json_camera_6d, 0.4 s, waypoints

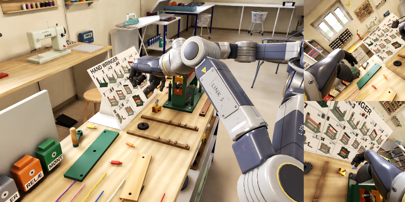R 29 -65 1117, 1 88 47, -71 -33 62, 26, tips 15 26 125, 24 67 125, 6 67 125, -10 40 66, -21 39 60. L -30 -44 699, -33 67 66, 70 64 -31, 24, tips 15 -27 124, 23 -66 125, 6 -67 125, -10 -40 66, -21 -39 60. Base. Camera 600, 0 -88 -47
{"right": {"position": [0.029, -0.065, 1.117], "rotation": [-0.700, 0.345, -0.625, -0.714, -0.326, 0.620], "gripper": 0.026, "thumb": [0.015, 0.026, 0.125], "index": [0.024, 0.067, 0.125], "middle": [0.006, 0.067, 0.125], "ring": [-0.010, 0.040, 0.066], "little": [-0.021, 0.039, 0.060]}, "left": {"position": [-0.030, -0.044, 0.699], "rotation": [0.635, -0.360, 0.683, 0.699, 0.644, -0.311], "gripper": 0.024, "thumb": [0.015, -0.027, 0.124], "index": [0.023, -0.066, 0.125], "middle": [0.006, -0.067, 0.125], "ring": [-0.010, -0.040, 0.066], "little": [-0.021, -0.039, 0.060]}, "base": [0.000, 0.000, 0.000]}

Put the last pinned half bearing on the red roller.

{"right": {"position": [0.024, -0.052, 1.129], "rotation": [-0.700, 0.342, -0.627, -0.714, -0.328, 0.619], "gripper": 0.026, "thumb": [0.014, 0.026, 0.124], "index": [0.024, 0.067, 0.125], "middle": [0.006, 0.068, 0.125], "ring": [-0.010, 0.040, 0.067], "little": [-0.021, 0.039, 0.060]}, "left": {"position": [-0.029, -0.044, 0.701], "rotation": [0.634, -0.357, 0.686, 0.699, 0.643, -0.312], "gripper": 0.025, "thumb": [0.015, -0.027, 0.124], "index": [0.023, -0.067, 0.125], "middle": [0.006, -0.067, 0.125], "ring": [-0.010, -0.041, 0.065], "little": [-0.021, -0.039, 0.060]}, "base": [0.000, 0.000, 0.000]}
